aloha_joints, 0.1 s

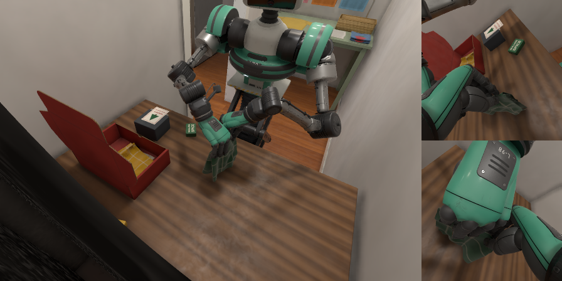R joints 66 11 -48 77 70 -81 -32, 530 68 164, 1 -1 -100, 15 99 -1, 0, tips 16 36 125, 21 51 126, 5 49 125, -13 47 121, -28 49 109. L joints 45 29 -30 109 72 -93 -31, 444 71 165, 2 -1 -100, -14 99 -1, 0, tips 14 -38 125, 22 -52 126, 4 -51 126, -13 -49 123, -27 -49 109. Torso joints 260. Base. Camera 974 275 694, -63 -34 -70, -50 86 4
[0.785, 0.509, -0.523, 1.909, 1.263, -1.617, -0.548, 0.00, 0.014, -0.038, 0.125, 0.022, -0.052, 0.126, 0.004, -0.051, 0.126, -0.013, -0.049, 0.123, -0.027, -0.049, 0.109, 1.152, 0.189, -0.845, 1.347, 1.222, -1.415, -0.564, 0.00, 0.016, 0.036, 0.125, 0.021, 0.051, 0.126, 0.005, 0.049, 0.125, -0.013, 0.047, 0.121, -0.028, 0.049, 0.109, 0.260, 0.000, 0.000, 0.000]

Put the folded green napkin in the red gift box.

[0.790, 0.501, -0.532, 1.903, 1.255, -1.617, -0.542, 0.00, 0.016, -0.052, 0.121, 0.021, -0.044, 0.123, 0.004, -0.045, 0.124, -0.012, -0.048, 0.122, -0.028, -0.049, 0.109, 1.150, 0.194, -0.840, 1.346, 1.227, -1.414, -0.572, 0.00, 0.016, 0.048, 0.121, 0.020, 0.043, 0.123, 0.005, 0.046, 0.123, -0.013, 0.047, 0.121, -0.028, 0.049, 0.109, 0.260, 0.018, -0.034, -0.002]
